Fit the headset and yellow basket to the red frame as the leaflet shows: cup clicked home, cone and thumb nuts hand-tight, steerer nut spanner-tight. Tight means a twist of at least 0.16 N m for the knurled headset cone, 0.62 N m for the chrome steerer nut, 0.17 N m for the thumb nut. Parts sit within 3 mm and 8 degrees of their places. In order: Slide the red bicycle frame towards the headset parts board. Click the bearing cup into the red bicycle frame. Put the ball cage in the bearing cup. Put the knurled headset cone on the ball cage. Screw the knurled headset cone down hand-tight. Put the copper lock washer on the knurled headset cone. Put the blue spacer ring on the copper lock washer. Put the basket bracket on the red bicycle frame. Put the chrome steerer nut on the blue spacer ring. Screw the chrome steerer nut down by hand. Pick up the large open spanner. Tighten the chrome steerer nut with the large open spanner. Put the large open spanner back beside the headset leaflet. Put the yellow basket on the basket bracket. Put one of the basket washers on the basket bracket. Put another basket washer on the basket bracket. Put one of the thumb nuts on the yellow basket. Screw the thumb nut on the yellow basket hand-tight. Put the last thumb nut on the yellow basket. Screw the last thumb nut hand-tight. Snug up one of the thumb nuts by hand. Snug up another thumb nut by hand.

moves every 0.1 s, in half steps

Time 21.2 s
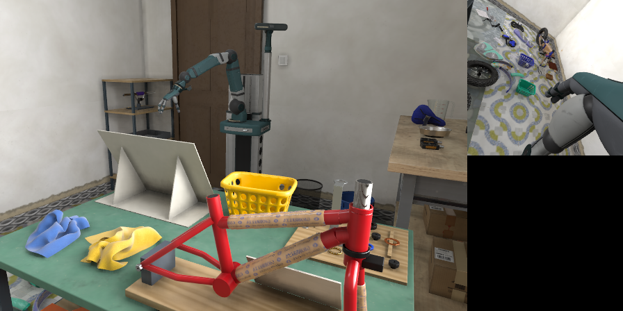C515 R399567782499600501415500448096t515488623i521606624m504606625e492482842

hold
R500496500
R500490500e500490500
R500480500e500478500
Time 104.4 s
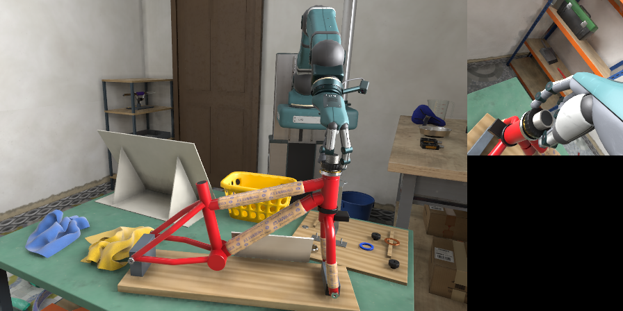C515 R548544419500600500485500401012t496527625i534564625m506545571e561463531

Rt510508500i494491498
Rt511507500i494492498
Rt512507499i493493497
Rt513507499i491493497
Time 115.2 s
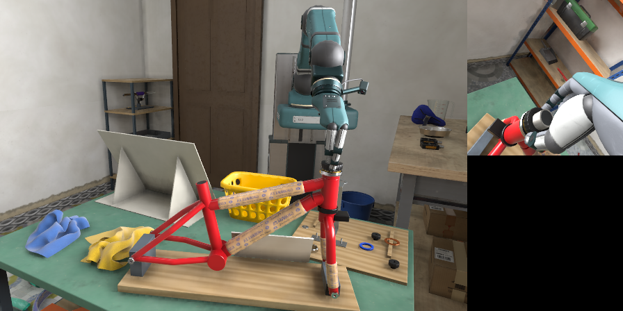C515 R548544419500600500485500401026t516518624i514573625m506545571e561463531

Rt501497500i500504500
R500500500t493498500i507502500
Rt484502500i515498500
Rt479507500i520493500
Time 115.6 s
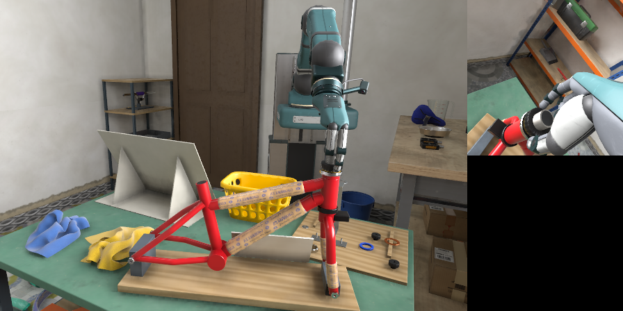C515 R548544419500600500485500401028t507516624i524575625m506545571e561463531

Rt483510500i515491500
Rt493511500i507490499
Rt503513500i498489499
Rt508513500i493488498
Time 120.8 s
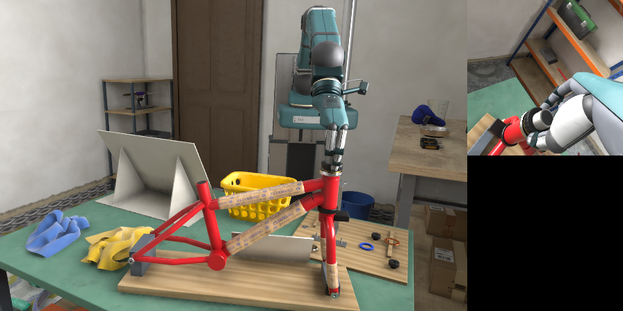C515 R548544419500600500485500401023t514519624i516571625m506545571e561464531

Rt505500500i497501500
Rt503497500i499504500
Rt501496500i499505500
Rt495497500i505503500
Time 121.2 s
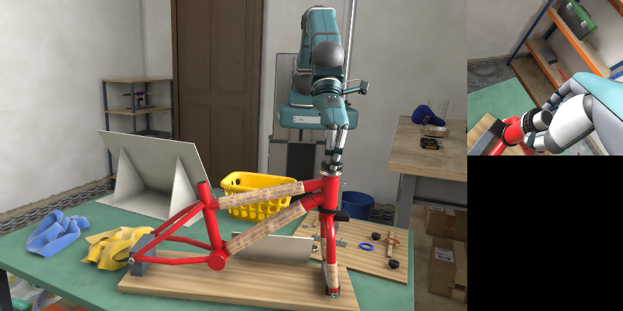C515 R548544419500600500485500401028t517517624i514575625m506545571e561463531

Rt486501500i513500500
Rt479506500i519494500
Rt481509500i517492500
Rt491510500i509490500
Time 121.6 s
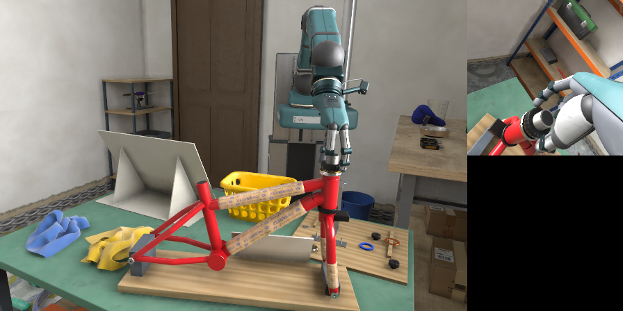C515 R548544419500600500485500401021t496521625i534570625m506545571e561464531

Rt502512500i500489499
Rt509514499i494487497
Rt510509500i493490498
Rt510508500i493492498
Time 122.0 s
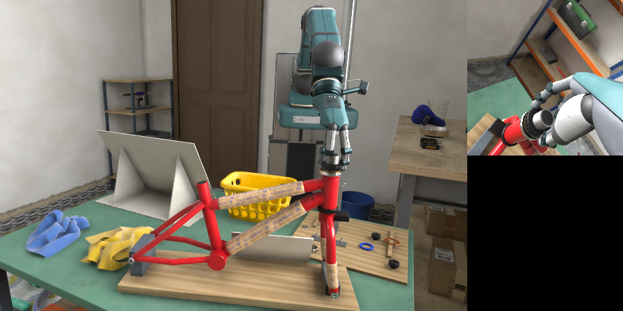C515 R548544419500600500485500401012t498527625i533564625m506545571e561464531

Rt511507500i493493498
Rt512507499i492493497
Rt513508498i491493497
Rt514508498i490493497
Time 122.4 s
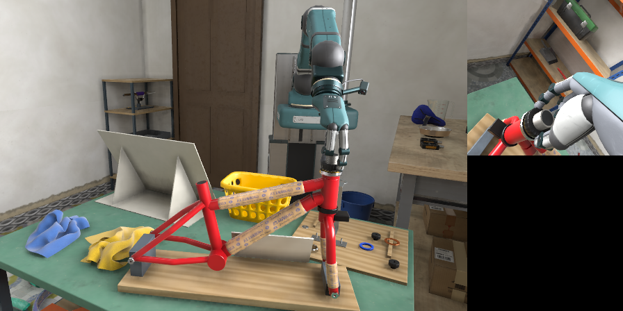C515 R548544419500600500485500401019t503522625i526568625m506545571e561464531

Rt515510497i491492497
Rt514511497i492490497
Rt512513497i494489497
Rt506500500i495501500
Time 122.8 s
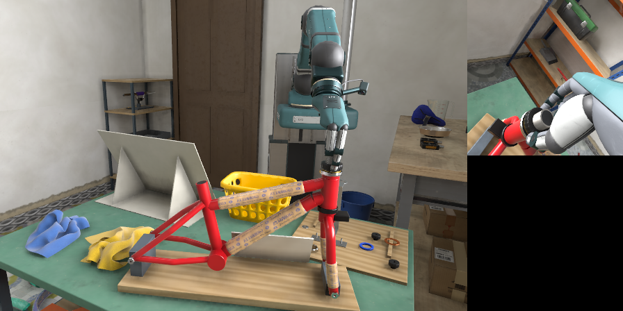C515 R548544419500600500485500401024t515519624i515571625m506545571e561464531

Rt504498500i498504500
Rt502496500i499505500
Rt498497500i502504500
Rt489499500i509501500
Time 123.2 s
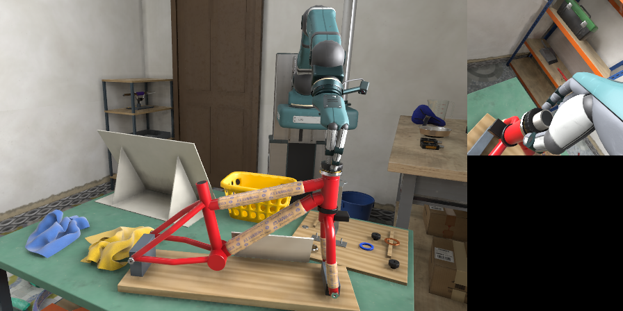C515 R548544419500600500485500401030t516516624i515576625m506545571e561463531

Rt481504500i517496500
Rt479508500i519492500
Rt487510500i513491500
Rt498511500i503490499
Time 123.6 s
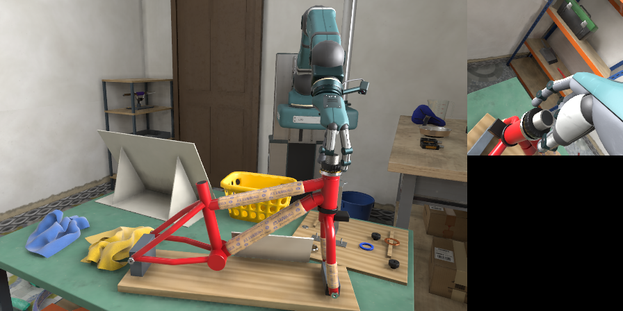C515 R548544419500600500485500401018t495523625i535568625m506545571e561464531

Rt506514500i495488498
Rt509513499i492487497
Rt510509500i493490498
Rt511508499i493491497
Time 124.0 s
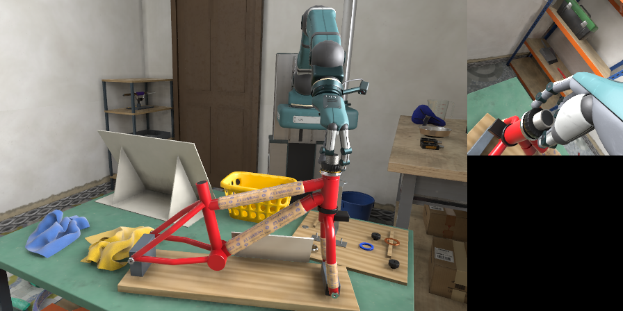C515 R548544419500600500485500401014t497526625i533565625m506545571e561464531

Rt512508499i492492497
Rt514508499i491492497
Rt514509498i490492497
Rt515510498i490492497
